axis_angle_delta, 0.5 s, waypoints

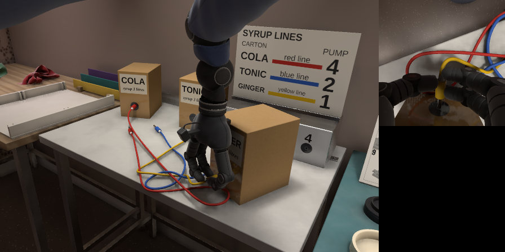R 675 -181 897, -2 0 -100, 3 100 0, 6, tips 0 -17 159, 15 9 161, -15 14 160. Base. Camera 312 -643 1295, 51 76 -40, 84 -55 2

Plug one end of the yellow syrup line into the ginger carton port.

position: 0.6 -0.2 0.2; rotation: -0.06 -1.00 0.01 3.1; gripper: 0.0; thumb: 0.0 1.2 -0.6; index: 0.0 -1.2 -0.7; middle: 0.0 -1.0 -0.5
base: 0.0 0.0 0.0
